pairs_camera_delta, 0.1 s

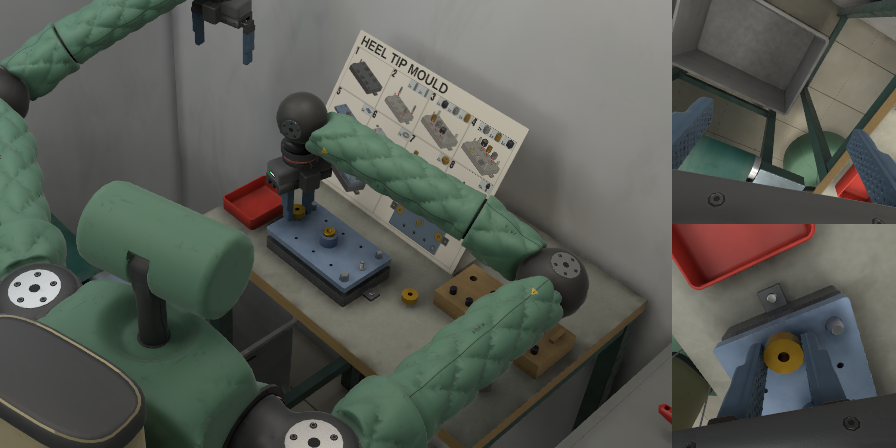R -71 -26 1856, -7 75 66, 83 -32 45, 29. L -227 -355 2032, -6 75 66, 84 39 -37, 110. Camera 1283, 6 -75 -66

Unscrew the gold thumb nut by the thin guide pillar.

R: position x=-1 y=+0 z=+0 rotation rx=+0.0 ry=-0.3 rz=-0.3 grip=-8 | L: position x=+0 y=+0 z=+0 rotation rx=+0.1 ry=+0.0 rz=+0.0
